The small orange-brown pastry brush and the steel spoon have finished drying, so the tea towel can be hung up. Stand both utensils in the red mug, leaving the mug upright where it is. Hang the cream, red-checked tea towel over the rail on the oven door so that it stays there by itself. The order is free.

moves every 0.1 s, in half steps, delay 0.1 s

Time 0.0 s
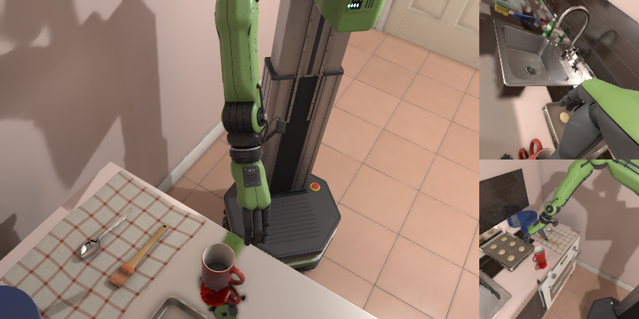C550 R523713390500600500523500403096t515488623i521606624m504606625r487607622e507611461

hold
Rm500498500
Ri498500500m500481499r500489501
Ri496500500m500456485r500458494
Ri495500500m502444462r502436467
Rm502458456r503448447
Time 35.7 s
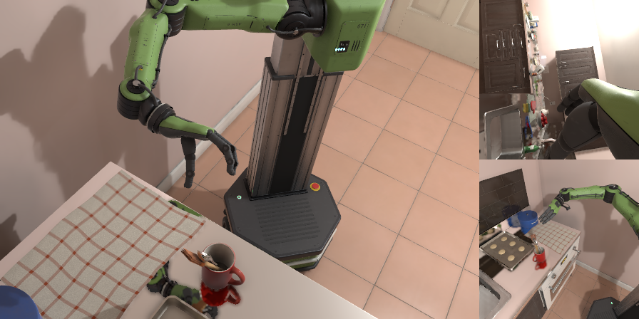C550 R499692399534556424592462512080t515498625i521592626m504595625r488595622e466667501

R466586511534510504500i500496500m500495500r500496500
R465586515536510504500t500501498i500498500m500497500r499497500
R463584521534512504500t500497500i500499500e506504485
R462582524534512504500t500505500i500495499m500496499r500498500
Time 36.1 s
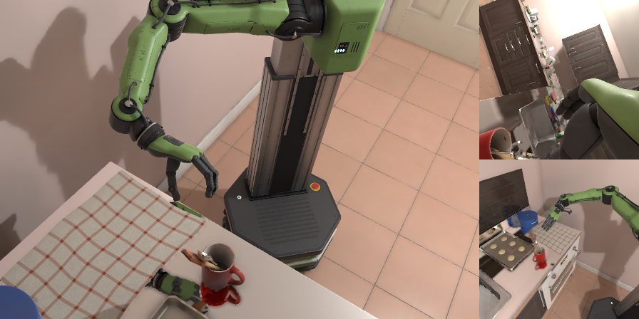C550 R490715403527576441592462494065t515505625i521585626m504586626r488587622e467668498

R463580529534512505500t500504500i500499500m500499500
R462580533536512506500t500502500i500501500
R459576534534512505500i500502500
R460574537534512505500t500502500i500501500
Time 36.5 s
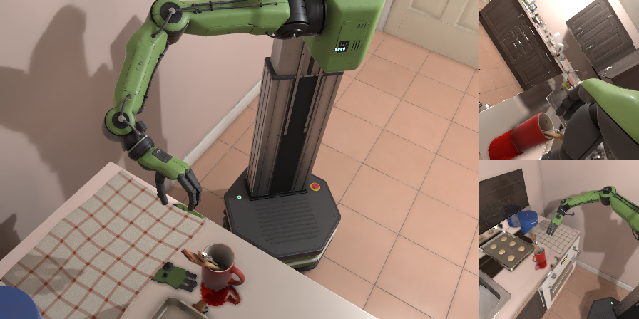C550 R481732410520589460592469476062t515507625i521584625m504584625r488585622e467669496

R459572540533514507500
R458568544533514507500
R457564548535514508500
R459560551533512507500
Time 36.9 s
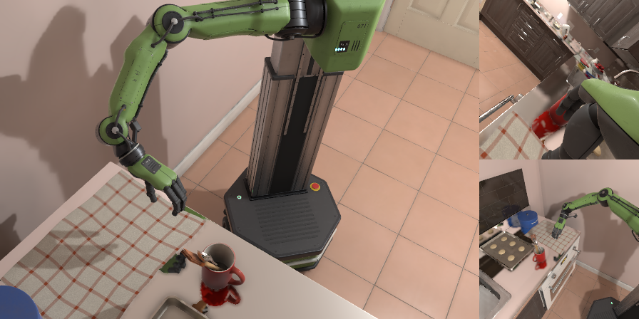C550 R472748421513597481590480461060t515509625i521584625m504584625r488585622e468671493

R459556551531512509500
R461550549529512508500
R470538541525510507500
R477526529517508505500
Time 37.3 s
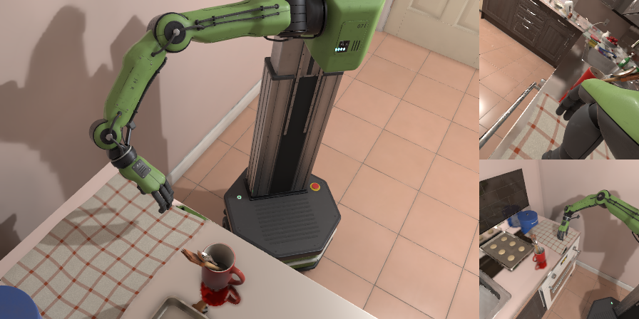C550 R463760432507600502586495450060t515509625i521584625m504584625r488585622e469674491

R490512514510504503500
hold
R500500500
hold
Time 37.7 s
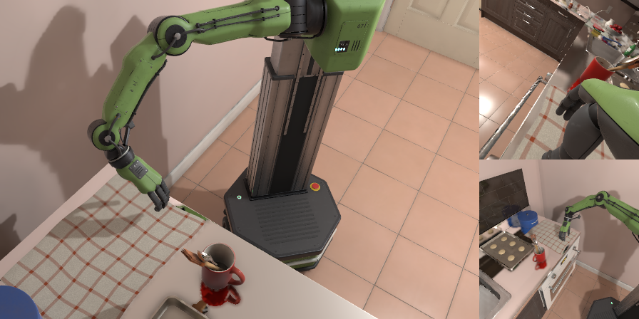C550 R461762436505600508585500447060t515509625i521584625m504584625r488585622e470675490

R500502500
R500514500495500503500
R502528501490500506500
R502538501485500508500
R501542502485498510500
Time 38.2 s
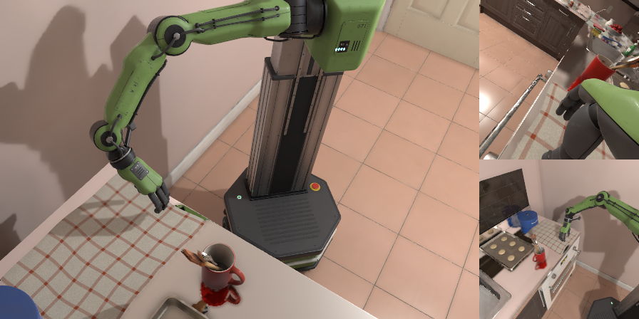C550 R461766436503600505585500447060t515509625i521584625m504584625r488585622e469676491

R501534502487498509500
R501524502490500506500
R500512500493500502500
hold
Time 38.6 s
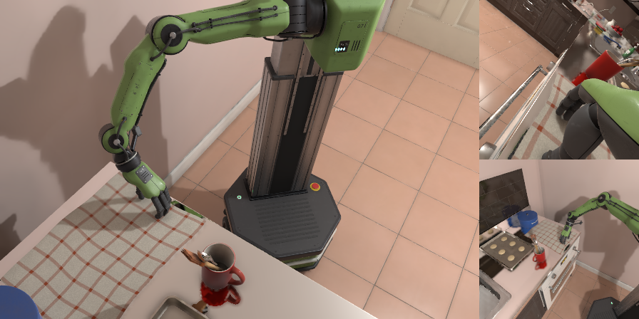C550 R461773436497600495585500448060t515509625i521584625m504584625r488585622e467678495

R500506500500500500500
hold
Rt500504500i500496500m500496500r500496500
Ri500495500m500495500r500495500
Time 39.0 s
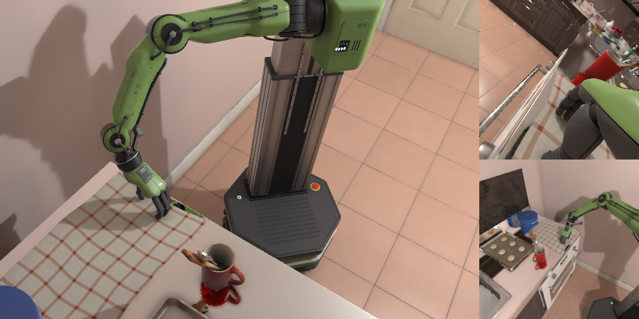C550 R461773436496600494585500448060t515509625i521584625m504584625r488585622e467678495

Rm500495500r500495500
Rt500504500i500495500m500495500r500495500
Rt500504500i500495500m500495500r500495500
Rt500505500i500495500m500495500r500495500
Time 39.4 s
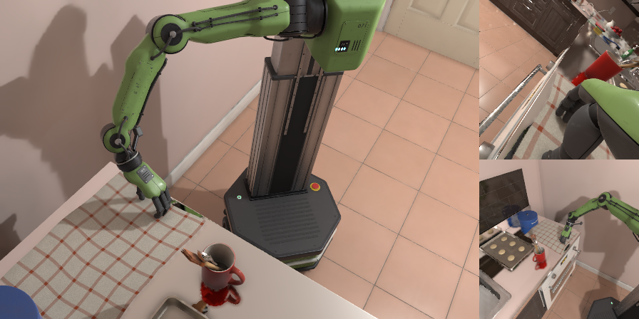C550 R461773435496600494585500448055t515510625i521582625m504578626r488579622e467678495

Ri499500500m500495500r500495500
Rt500505500m500495500r500494500
Rt500505500i500501500m500495500r500494500
Rt500505500m500495500r500494500
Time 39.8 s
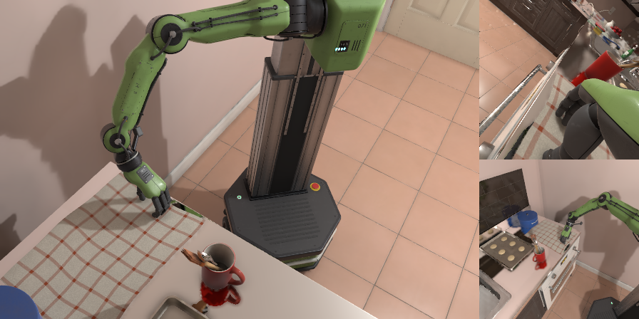C550 R461773435496600494585500448050t515512625i521581625m504572626r488573622e467678495

Rt500506500m500495500r500494500
Rm500495500r500494500
Rt501506500m500494500r500494500
Rt501506500m500494500r500494500
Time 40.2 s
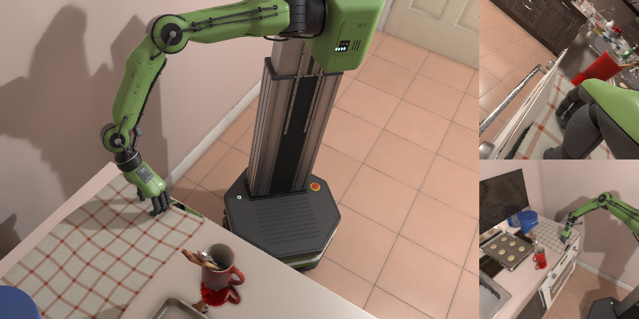C550 R461773436496600494585500448044t514514625i521582625m504566626r488565622e467678495

Rt501507500m500494500r500494500
Rt501507500m500494500r500494500
Rt501507499m500494499r500494499
Rt501508499m500494499r500494499
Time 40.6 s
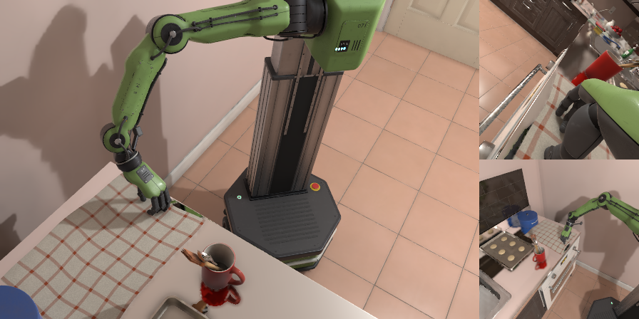C550 R461773435496600494585500448038t514517625i521582625m504559626r488558622e467678495

Rt501508500m500495500r500494500
Rm500496500
Rt500505500m500496500r500495500
Rt500507500m500495500r500496500
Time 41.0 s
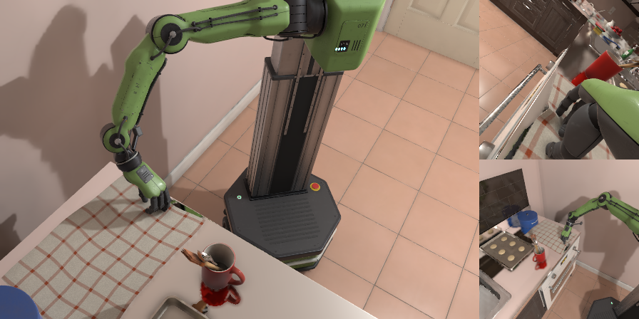C550 R461773435496600494585500448029t515522625i521582625m504552625r488551622e467678495

Rt500508499m500495500
Rt501508500
Rt502515497i500492500m500497498r500512500
Rt504527491i499484498m501493495r500511500
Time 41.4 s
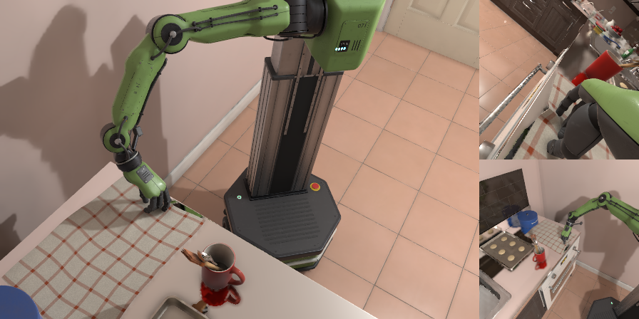C550 R461773435496600494585501448024t514526625i521582625m504548626r488547622e467678495

Rt505537484i499477496m501489494r500508500
Rr500501500
Rt501523489i500488497r500498500
Ri500490497r500497500
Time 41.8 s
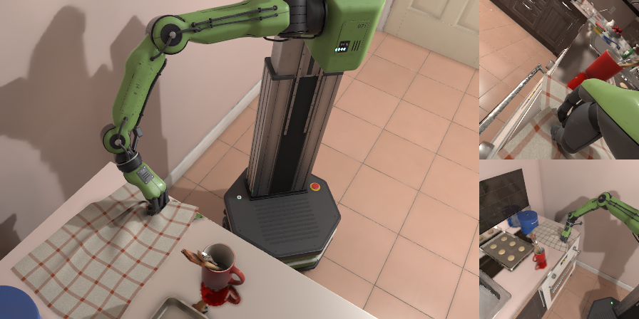C550 R461773435496600494585500448000t519546619i520566623m505546625r488557622e467678495

R499502502t500518491
Rt500519491i500489497r500497500
hold
Rt500519490i500488497
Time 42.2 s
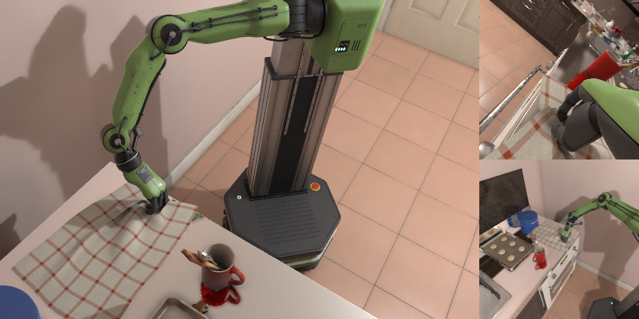C550 R461773435496600494585500448000t519549619i520566624m504545624r488554622e467678495

R501498502501498498500r500498500
R502486501503492497500i500487496
R504470499504484493500
R508452502507474491500
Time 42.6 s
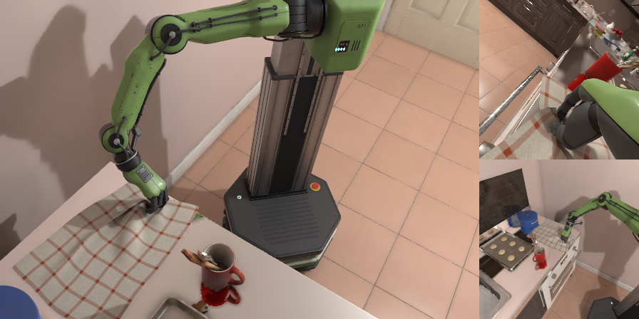C550 R461772436497600494586499450000t519550619i521565624m504544624r488552622e467678495

R509438505507468490500
R510434507508466488500
R508434509503464488500t500518490
R508438509499464489500
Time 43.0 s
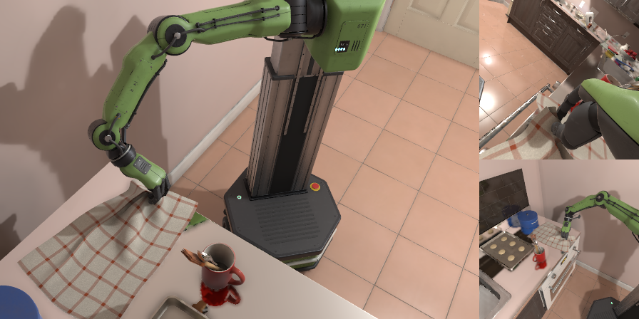C550 R463760436506600499595494469000t520551619i521565624m505541623r488551622e470674490

R507444506494464490500
R507446504491464489500
R507450504488466490500
R505454504486466490500
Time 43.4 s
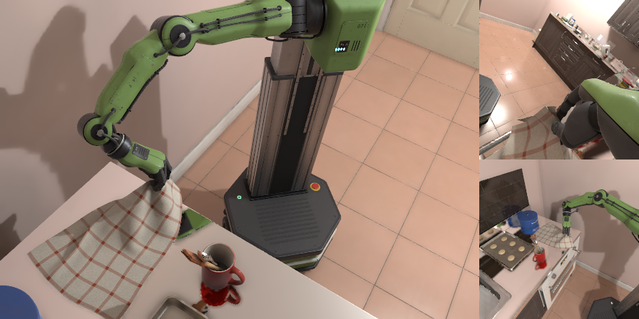C550 R464747437514599497599486497000t520552619i521566624m505539622r488551622e472672486

R505454504484468489500
R508452502483468487500
R510450501481470486500
R514444502480474482500
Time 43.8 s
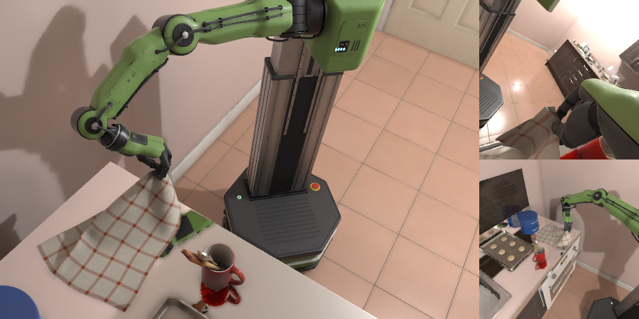C550 R466737438523597490595480523000t520552619i521566624m505539621r488551622e473670484

R520436502479480477500
R528430504480486474500
R535426502482494468500
R543424502487502465500
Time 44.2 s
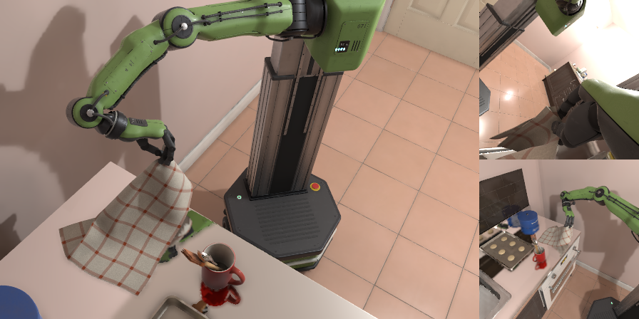C550 R470725437537591481588472539000t520552619i521567624m505538621r488551622e472667487

R551424504494502463500
R560422507500500463500
R567422513509496467500
R569426520520490474500i499486496
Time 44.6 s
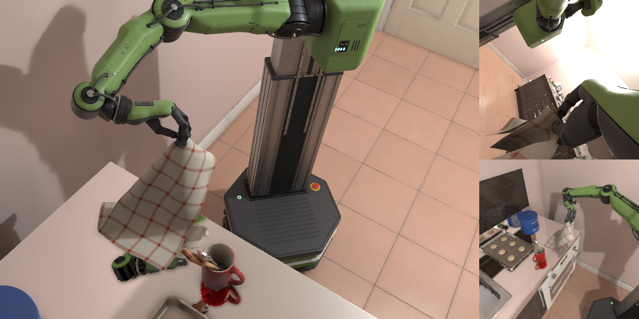C550 R482706437561575475576452543000t520552619i521567624m505538621r488551622e468667496

R565436527527486485500m500499499
R559452533533484493500
R550480535534482499500
R539522532528482504500
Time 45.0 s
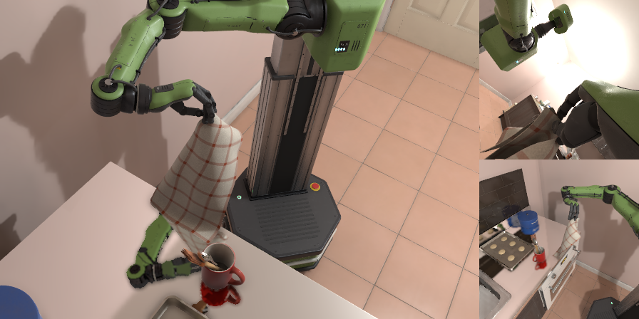C550 R495693442571570491567437540000t520553619i520567624m505538621r488551622e466668500

R524560524523484508500
R508584517516488511500
R488588505508494515500
R466576488504502524500
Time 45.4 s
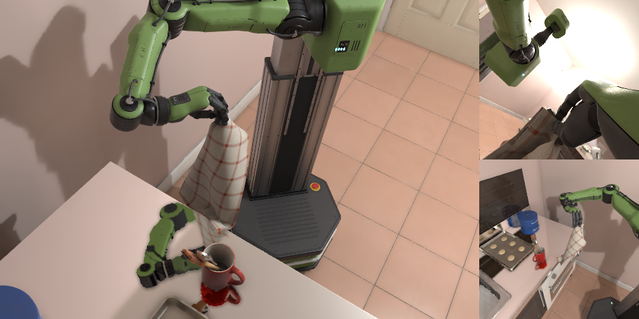C550 R502700449568572514565432534000t520553619i520567624m505539621r488551622e467666497

R450556471501510532500
R445534459500514535500
R445518453498514537500
R443510451495512538500
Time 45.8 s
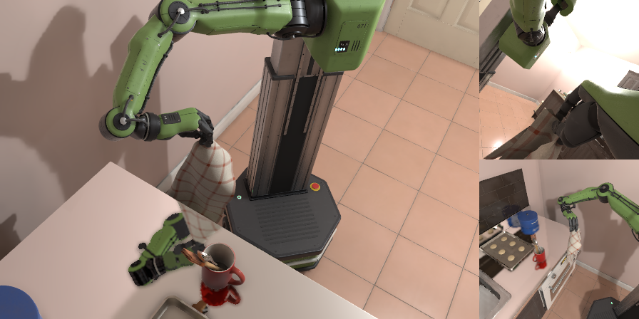C550 R492716445552584514579446529000t520553619i520567624m505539621r488551622e472663489

R446506449493510538500
R451502446492508537500
R453502445491508539500
R460508445492510537500
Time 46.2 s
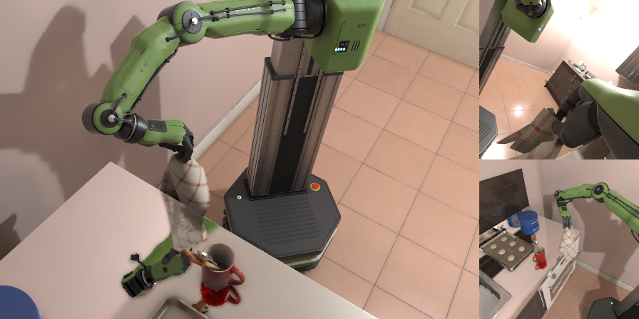C550 R479718434528596507593471523000t520553619i520567624m505539621r488551622e478660480

R463518446490512535500
R463528446488516534500
R465536448485520529500
R464542450484524527500
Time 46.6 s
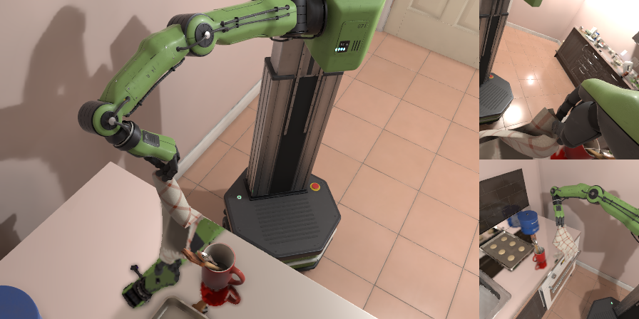C550 R470722423502600499599498516000t520553619i520567624m505539621r488551622e484662473

R465546455483524524500
R465552455483526524500
R466556457481526522500
R470560460478524519500
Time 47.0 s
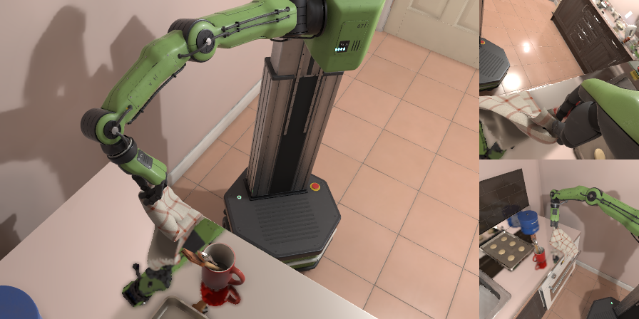C550 R461732412482598489598517497000t520553619i520567624m505539621r488551622e484664472

R474556468479520517500
R479544477484516514500
R487528486489510509500
R496512493
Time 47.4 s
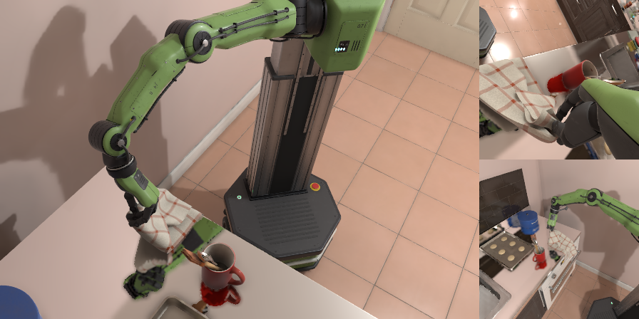C550 R455743405467592479594528479000t520553619i520567624m505539621r488551622e483665473

R501502498498502501500
hold
R500500500
hold
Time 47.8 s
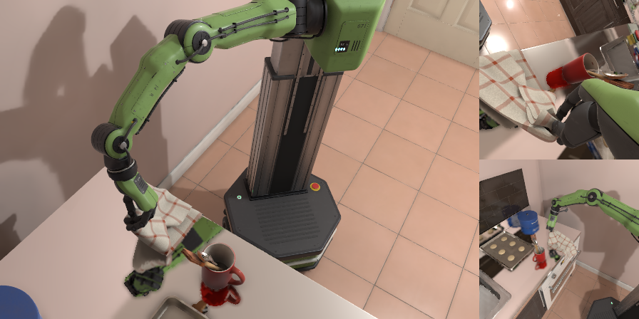C550 R454745404465591478592529476000t520553619i520567624m505539621r488551622e482666473

hold
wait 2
R509486505504496495500
R518468509507490490500
R529448515513484485500
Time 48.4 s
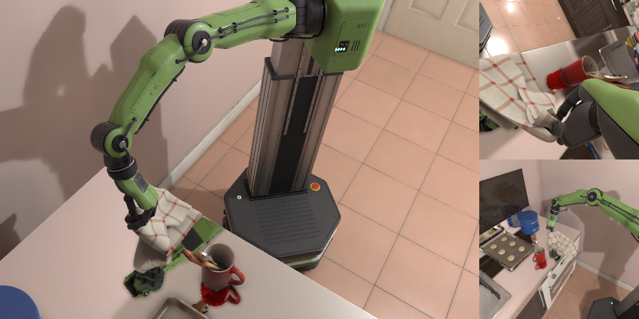C550 R455743405468592479594527478000t520553619i520567624m505539621r488551622e482665473

R538432521516480482500
R540422528518478480500
R540420534519478478500
R545422538519478478500
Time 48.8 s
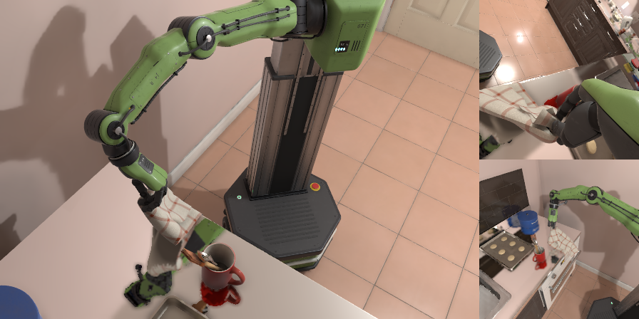C550 R463729410484598486599516495000t520553619i520567624m505539621r488551622e484662472

R549428541519480476500
R551434541519482476500
R553440542519482476500
R554448544519480476500
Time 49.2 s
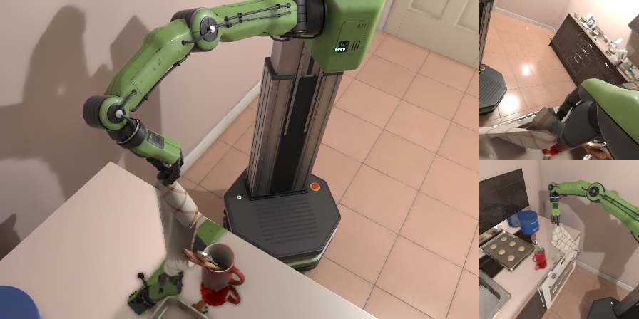C550 R474714418502600498599499511000t520553619i520567624m505539621r488551622e486658472

R552464544519482478500
R543500537518486482500
R534532528514492487500
R522548519509496492500
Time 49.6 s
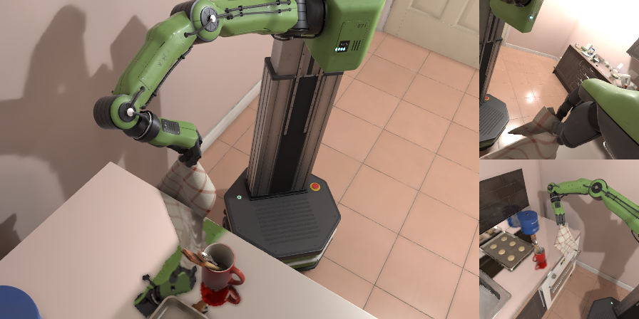C550 R485710427515598511596483521000t520553619i520567624m505539621r488551622e486654474

R513544512
R507526506
R503508503
hold
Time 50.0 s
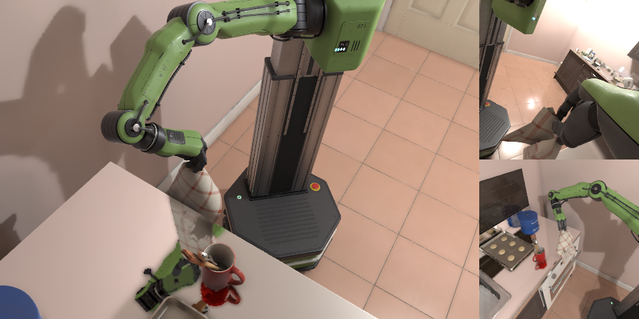C550 R487717429518597514595479522000t520553619i520567624m505539621r488551622e484656474

hold
hold
hold
hold
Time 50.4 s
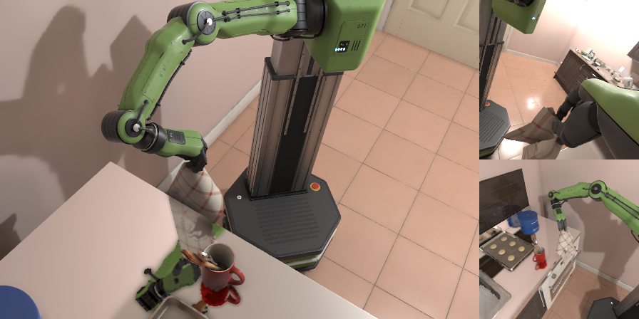C550 R487717429518597514595479522000t520553619i520567624m505539621r488551622e484656475

hold
hold
hold
hold
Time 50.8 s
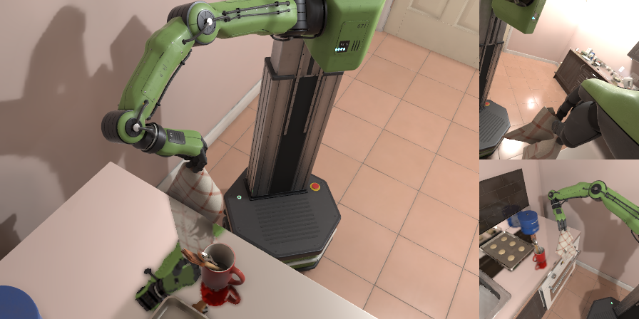C550 R487717429518597514595479522000t520553619i520567624m505539621r488551622e484656475

hold
hold
hold
hold
R505508497498494501500
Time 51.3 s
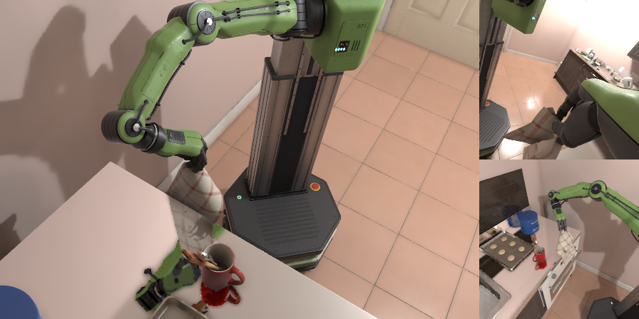C550 R487717429518597514595479522000t520553619i520567624m505539621r488551622e484656475

R512518495496486501500
R518528495493478502500
R523538492493472502500
R524544494493474502500
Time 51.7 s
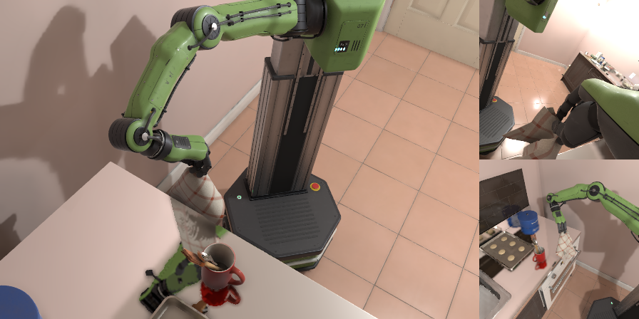C550 R490722428515598512592481534000t520553619i520567624m505539621r488551622e487656472

R522546496493480502500
R520548497495488503500
R516550501495496503500
R514550502496504505500
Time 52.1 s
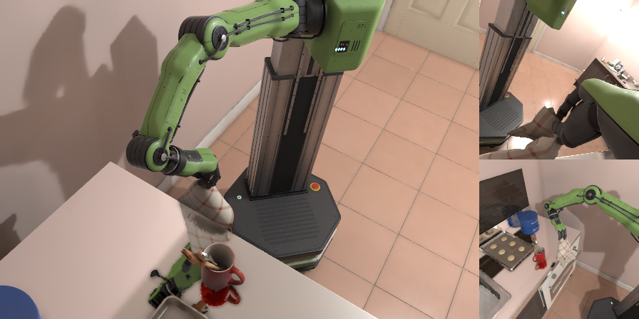C550 R494731427512599510587484546000t520553619i520567624m505539621r488551622e491658467

R512548503498512506500
R513548506498520506500
R512546508498522506500
R511538505498520506500
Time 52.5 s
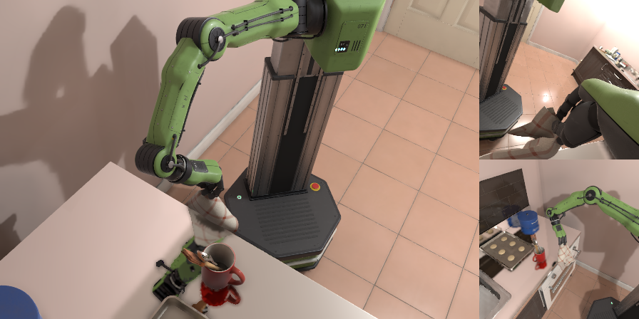C550 R497743428508599508592489537000t520553619i520567624m505539621r488551622e490659468

R510528503499516504500
R506516502498510501500
hold
hold
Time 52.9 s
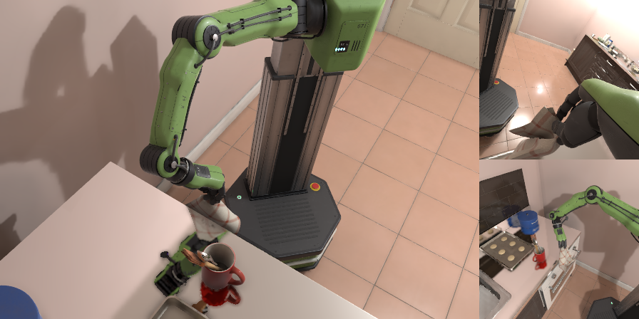C550 R498749429507600506596492528000t520553619i520567624m505539621r488551622e487660470

hold
hold
hold
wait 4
R507512498499506504500
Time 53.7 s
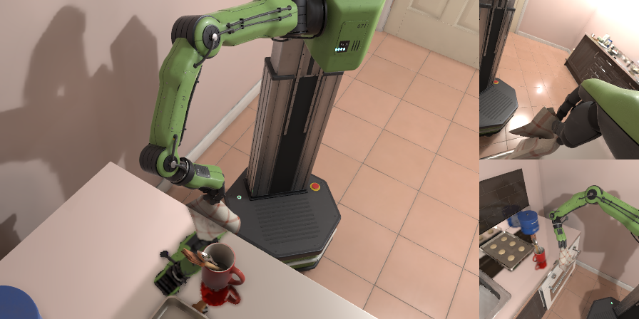C550 R498749429507600506596492528000t520553619i520567624m505539621r488551622e487660470

R514526496496512505500
R520536495495518509500
R522542496493524510500
R523546498493526510500
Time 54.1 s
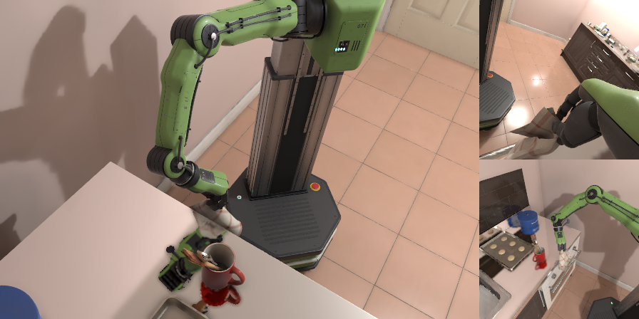C550 R501755428502600503598498518000t520553619i520567624m505539621r488551622e487660471

R525544501493528509500
R524542503493528509500
R523540507494528507500
R519532507495524505500
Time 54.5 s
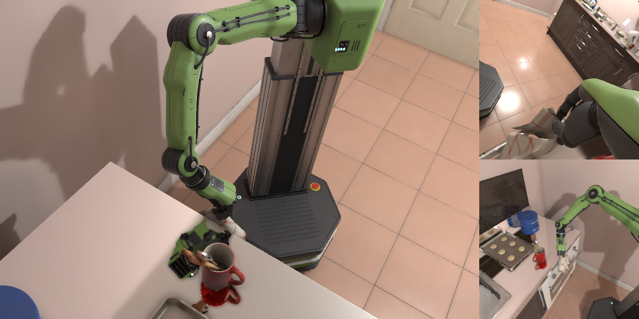C550 R506764428495600498600505497000t520553619i520567624m505539621r488551622e485661473

R513522506497516503500
R507512504498508501500
hold
hold
